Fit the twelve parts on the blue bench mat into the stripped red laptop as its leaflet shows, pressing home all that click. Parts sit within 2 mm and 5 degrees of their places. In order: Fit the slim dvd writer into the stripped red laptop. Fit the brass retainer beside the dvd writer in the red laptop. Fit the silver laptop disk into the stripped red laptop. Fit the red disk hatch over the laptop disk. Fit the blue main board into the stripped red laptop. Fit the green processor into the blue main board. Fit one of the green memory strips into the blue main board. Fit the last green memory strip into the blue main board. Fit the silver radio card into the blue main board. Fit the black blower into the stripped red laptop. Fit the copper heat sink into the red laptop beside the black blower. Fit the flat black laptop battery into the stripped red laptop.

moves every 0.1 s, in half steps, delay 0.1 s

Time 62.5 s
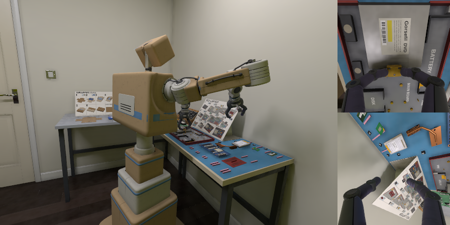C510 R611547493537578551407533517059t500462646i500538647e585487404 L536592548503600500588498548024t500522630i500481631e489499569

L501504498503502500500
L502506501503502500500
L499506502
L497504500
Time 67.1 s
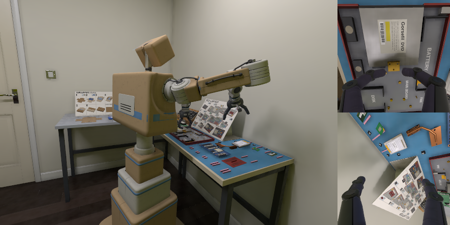C510 R611547493537578551407533517126t500425646i500574647e585487404 L537590548503600501588497547032t500525630i500476630e490498568

R501502493502508507500 L496480499
R507510485506518515500t500505500i500497499 L493460505501498496500
R511518473509530523500t500504500i500498499 L490438518502496491500
R515522469512542530500 L479426545506492479500e449436546
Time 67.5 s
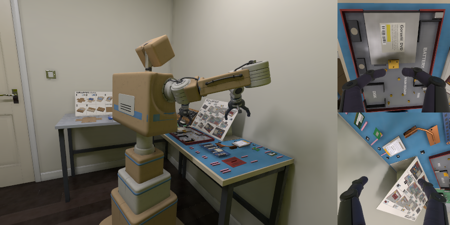C510 R613549490535579550407524527117t500432646i500565647e585488403 L536584549505600502588495547032t500525630i500476630e488495569

R518526465514554537500t500503500i500498500 L465422572513486462500e414432577
R518526465514558543500t500503501i500493501 L454424589515480453500e394450589
R518524465513560541500t500510502i500483502 L451430595514478452500e389470580
R517524467512560539500t500502501i500496501 L455440597508478465500e395482562
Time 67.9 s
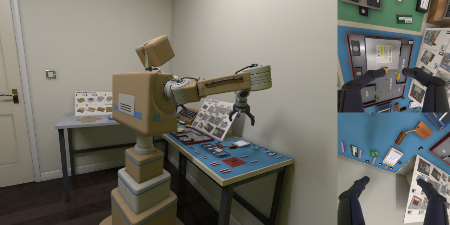C510 R617555483531584545423494563107t500436647i500560647e584492399 L530567566532594514576466555032t500525630i500476630e471482584

R517524467512562539500t500498499i500506499 L456442601502476478500
R515520469511562537500 L454448604499476486500
R512522469509564536500 L449456608493476487500
R511520470509562533500 L451464602494478482500
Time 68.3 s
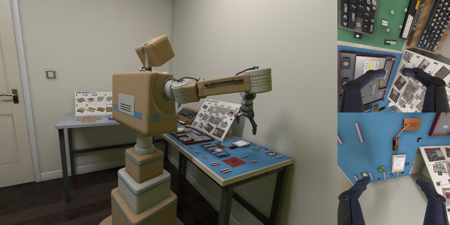C510 R620560476525588540465470589108t500437646i500561647e584494398 L521556588545587521558453567032t500525630i500476630e447480596

R514520467509564533500 L452466600498480477500
R514518467508564532500i500501500 L459472585499486479500
R515518469508566532500e504498511 L463478571501490483500
R516522471506566531500 L474484548502492488500
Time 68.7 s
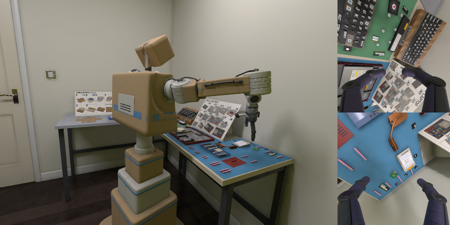C510 R624565470520592534519462591110t500436646i500563647e585497398 L512549608555580525542448575032t500525630i500476630e424486602

R518522471504566529500 L480490530501496493500
R517522470503568528500 L489494517501498496500
R516522471503568525500
R517522470501570524500
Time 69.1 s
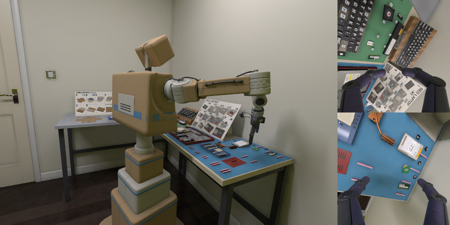C510 R628570464515595528568469567111t500436646i500563647e586497401 L509548615558577527537446576032t500525630i500476630e415490602

R518520468501570524500 L497498497
R519520467501566521500
R519522464499564520500
R519522464499558517500
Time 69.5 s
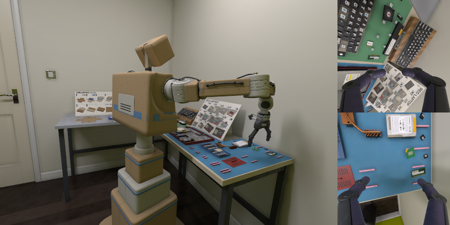C510 R633576457511597522596484523111t500436646i500563647e587500404 L509548615558577528537446576032t500525630i500476630e415490602

R517518470500548513500e505506522
R513514474498534509500e506502515
R507510485499522504500e503500515
R502504494499512502500e504500508
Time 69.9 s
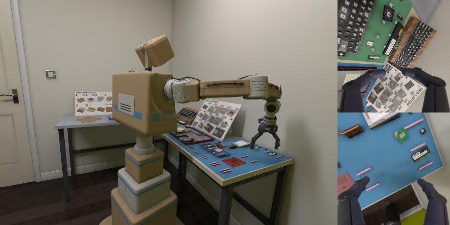C510 R637580451508598519599493492111t500436646i500563647e589501407 L509548615558577528537446576032t500525630i500476630e415490602

hold
hold
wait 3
L500498497
R497498497
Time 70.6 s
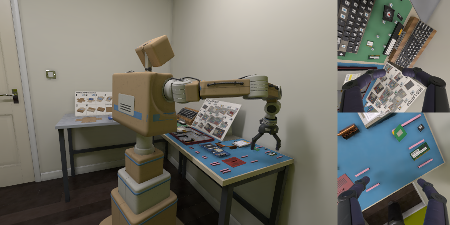C510 R638581451508598518599494488111t500436646i500563647e589501408 L509548615558577528537446576032t500525630i500476630e415490602

hold
hold
R497496500
B498499504
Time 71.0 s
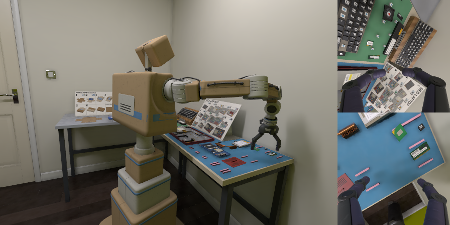C510 R638581451508598518599494488111t500436646i500563647e589501408 L509548615558577528537446576032t500525630i500476630e415490602

B494495515
B488491529
B483487542
B479482554
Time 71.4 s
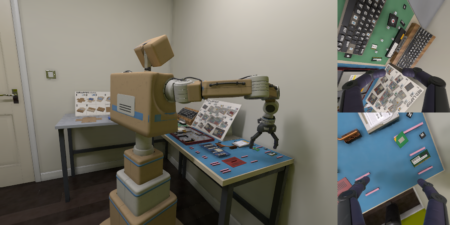C510 R638581457507598518600494494111t500436646i500563647e591501410 L499548613556577531532446578032t500525630i500476630e408490596

L499496499 B475478564
B472477569
B471476573
B471476572
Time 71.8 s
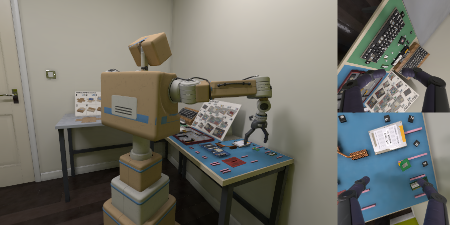C510 R636581475503598519599494514111t500436646i500563647e599501420 L470548602549577541516446582032t500525630i500476630e385490570

B472476572
B474478565
B477481556
B483486543
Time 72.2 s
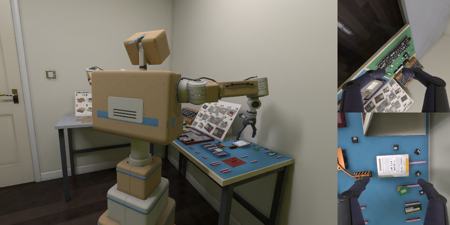C510 R631581495499598520594494533111t500436646i500563647e606501434 L443548584540577550499446584032t500525630i500476630e366490535

B488490531
B493495516
hold
hold
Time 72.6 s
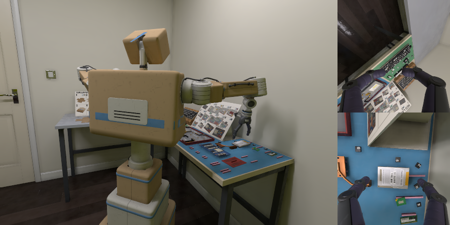C510 R628581502498598519591494541111t500436646i500563647e608501441 L434548577535577553493446584032t500525630i500476630e359490518

hold
hold
R500496494
R508498476500504500500
